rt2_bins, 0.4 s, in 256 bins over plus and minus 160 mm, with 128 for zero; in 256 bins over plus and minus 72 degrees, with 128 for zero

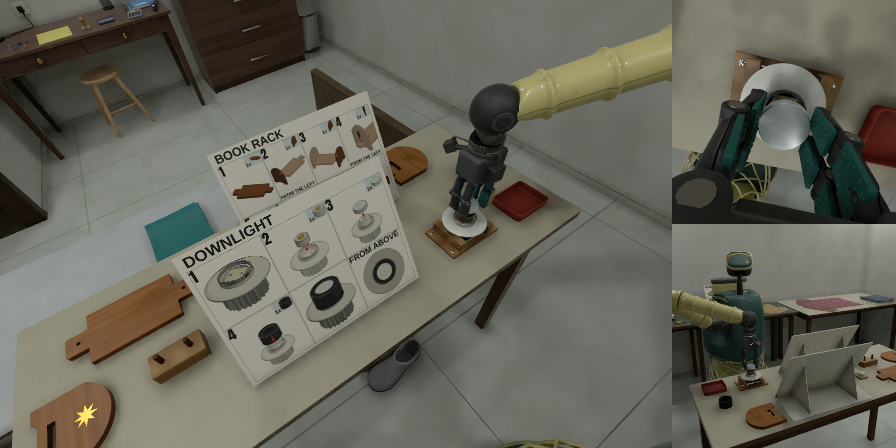R 648 -238 110, 0 0 -100, -17 -99 0, 44. Camera 385 289 680, 56 -35 -75, -62 -78 -11

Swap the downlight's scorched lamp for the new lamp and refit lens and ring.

0 127 128 135 128 128 128 164
